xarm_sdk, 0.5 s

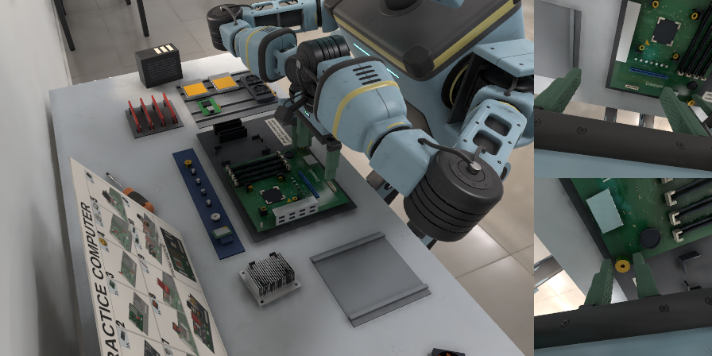R 309 -67 46, 1 0 -100, 98 -17 1, 26. L 383 134 172, 0 0 -100, 1 -100 0, 102. Base. Camera 739 734 732, -29 -69 -66, -92 40 -2
right.set_servo_cartesian([309.2, -67.5, 46.1, 179.6, 0.0, 80.0])
right.set_gripper_position(201)
left.set_servo_cartesian([383.4, 133.9, 172.2, -180.0, 0.0, 0.5])
left.set_gripper_position(786)
base.move(0.0, 0.0, 0.0)

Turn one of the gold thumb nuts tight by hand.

right.set_servo_cartesian([309.1, -67.4, 45.9, 179.6, 0.0, 79.9])
right.set_gripper_position(83)
left.set_servo_cartesian([383.4, 133.8, 172.0, -180.0, 0.1, 0.5])
base.move(-0.1, 0.0, 0.0)
